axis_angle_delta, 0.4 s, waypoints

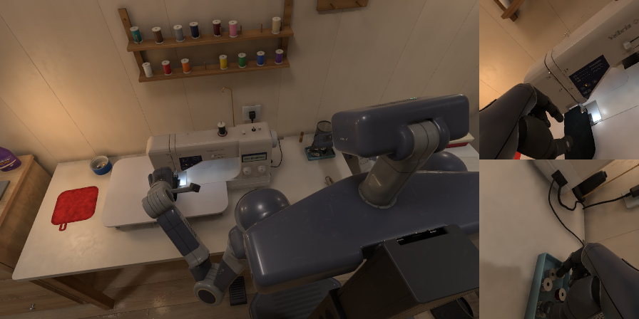R 572 -221 770, 29 -8 -95, 36 93 3, 25, tips 15 19 125, 15 74 125, 7 44 74, -10 40 66, -22 39 59. L 400 454 973, 31 2 -95, -95 -6 -31, 12, tips 15 -28 125, 15 -66 126, 6 -44 74, -10 -40 66, -22 -39 60. Base. Camera -184 306 1749, 63 -11 -77, -22 -97 -4

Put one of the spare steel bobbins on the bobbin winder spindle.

right position: 0.1 -0.7 -0.1; rotation: 0.68 -0.20 -0.71 0.3; gripper: 2.5; thumb: 0.0 0.1 -0.1; index: 0.0 0.0 0.0; middle: 0.0 0.0 0.0; ring: 0.0 0.0 0.0; little: 0.0 0.0 0.0
left position: 0.0 0.0 0.0; gripper: 1.3; thumb: 0.0 -0.1 0.0; index: 0.0 0.0 0.0; middle: 0.0 0.0 0.0; ring: 0.0 0.0 0.0; little: 0.0 0.0 0.0
base: 0.0 0.0 0.0
